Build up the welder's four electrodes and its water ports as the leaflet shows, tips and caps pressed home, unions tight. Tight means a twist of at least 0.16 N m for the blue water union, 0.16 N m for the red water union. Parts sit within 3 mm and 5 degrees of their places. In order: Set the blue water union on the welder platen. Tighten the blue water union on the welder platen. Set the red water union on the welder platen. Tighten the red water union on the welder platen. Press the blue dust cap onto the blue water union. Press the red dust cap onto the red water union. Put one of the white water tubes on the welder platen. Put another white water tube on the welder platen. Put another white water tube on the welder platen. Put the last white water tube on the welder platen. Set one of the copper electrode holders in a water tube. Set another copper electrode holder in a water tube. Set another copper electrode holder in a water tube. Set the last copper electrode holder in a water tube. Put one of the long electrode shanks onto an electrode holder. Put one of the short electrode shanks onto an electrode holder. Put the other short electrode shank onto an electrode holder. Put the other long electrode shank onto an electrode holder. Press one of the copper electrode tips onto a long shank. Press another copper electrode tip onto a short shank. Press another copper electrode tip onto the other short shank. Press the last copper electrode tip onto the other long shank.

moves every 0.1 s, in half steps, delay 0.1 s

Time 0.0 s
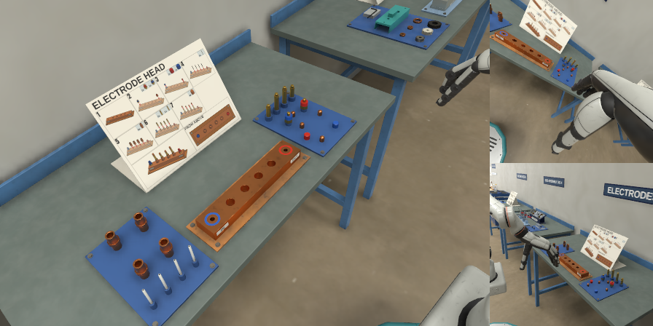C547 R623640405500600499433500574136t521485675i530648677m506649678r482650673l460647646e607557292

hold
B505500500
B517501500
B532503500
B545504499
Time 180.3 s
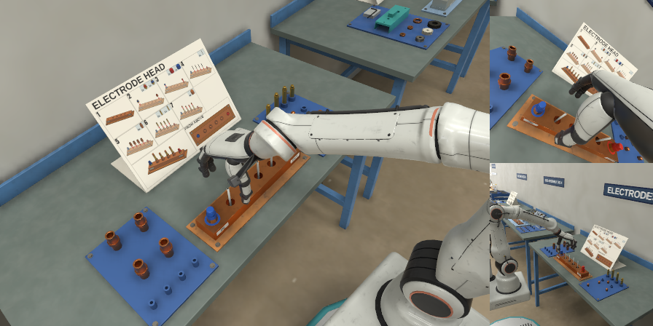C547 R478681397492600504427491568107t521502676i534629678m508631678r486558594l470556585e594587323

R426496438498498496500t500513500i500488500m501488500
R424500437496498495500t500511500i500488500m500488500
R424502437495496497500t500510500i500488500m500488500
R426506438497496498500t500510500i500488500m500488500
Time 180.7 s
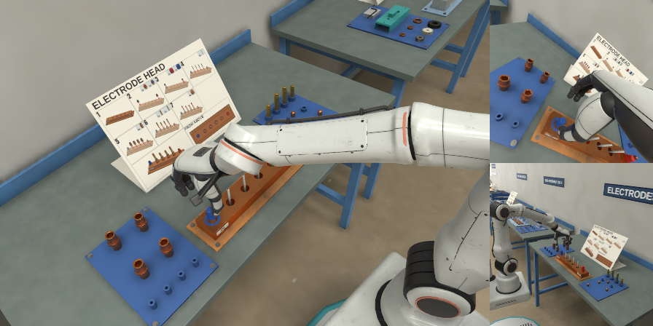C547 R463679384497600503426496568076t521517676i534613678m509615678r486558594l470556585e585586328

R427510436497498498500t500509500i500488500m500488500
R431518441497498498500t500509500i500488500m500488500
R440524449497498498500t500509500i500495500m500489500
R463530468t500510500i500495500m500495500
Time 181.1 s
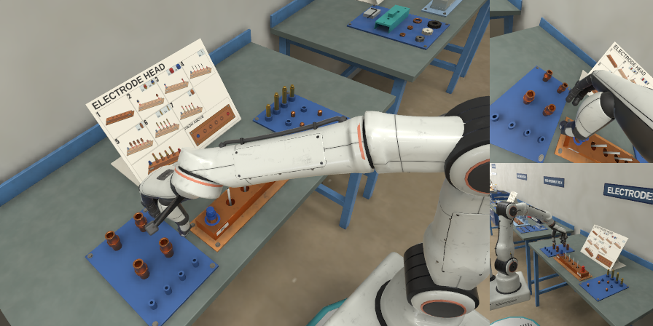C547 R447682370500600501425499566049t521528677i534598678m509600678r486558594l470556585e572587331

R485530486499498502500t500499500i500499500m499500500
R499518497t500502499i500495499m500498499r500500498l500500498
Rt500501500i500499500m500498500r500499500l501500500
Rt500505500
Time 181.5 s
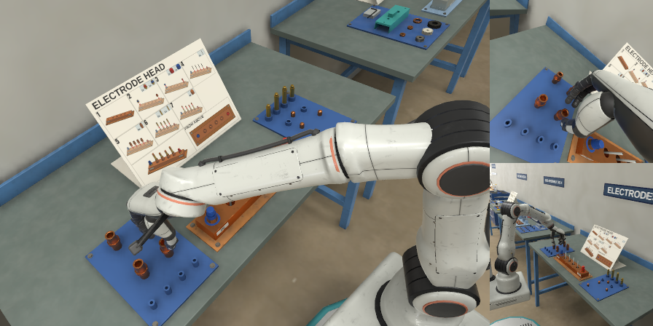C547 R441688365501600501425500566040t521533676i534593678m509595678r486558593l470556584e566589332

Rl500500501
Rt500501500
Rt500504499i500498499m500498499r500501498l500500498
Rt500501500i500499500m500500501r500501500l501500500
Rt500504500i500498500m500498500r500501498l501500499
Rt500503500m500499500r500500496l501501497
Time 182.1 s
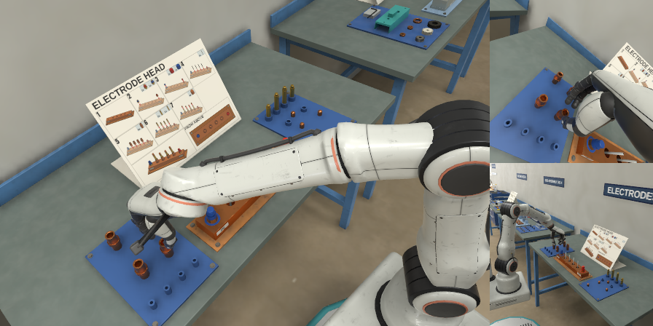C547 R441688365500600500424500566031t522540676i534591677m509592677r486557592l470556583e566589332

Rt500500501i500501500m500501500r500500501l500500501
Rt500498500i500502500
Rr500500503
Rt500499500r500500501
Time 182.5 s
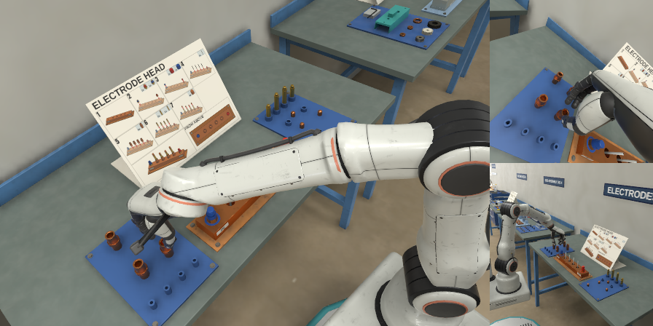C547 R441688365500600500424500566030t521541677i534592678m509593678r486557593l470556584e566589332

hold
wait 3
R504510500
R504520500
R504528500
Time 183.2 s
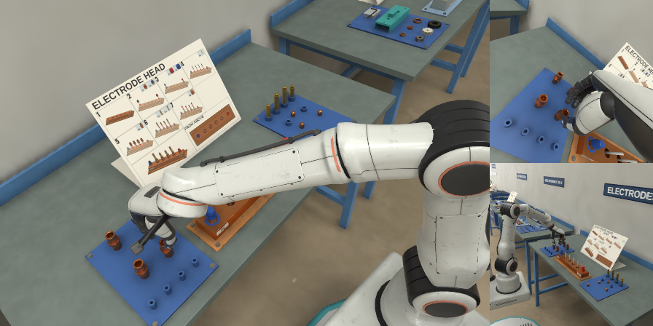C547 R441689365500600500424500565032t521540677i534593678m509593678r486557594l470555585e566589332

R503528499
R503522499
R503512499
R503504502
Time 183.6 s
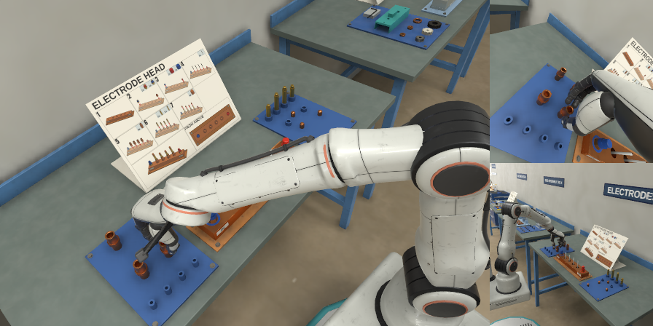C547 R442695365500600500424500566032t521540677i534593678m509593678r486557594l470555585e564589332

hold
R502498501
hold
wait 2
R503498499500502500500t500505500i500496500m500495500
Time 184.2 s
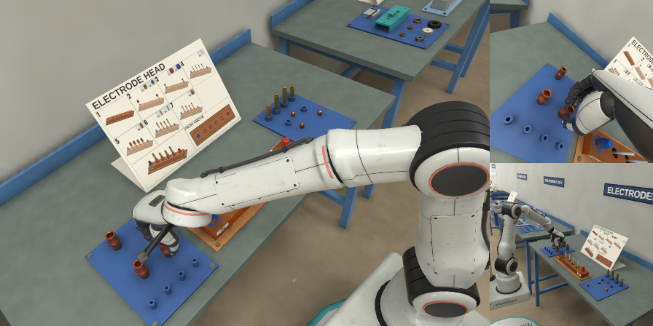C547 R442696365500600500424500566032t521540677i534593678m509593678r486557594l470555585e563589332

R501498498
R500498500500502500500t500505500i500496500m500495500
R502498501500504500500t500505500i500496500m500495500
Rt500504500i500496500m500495500
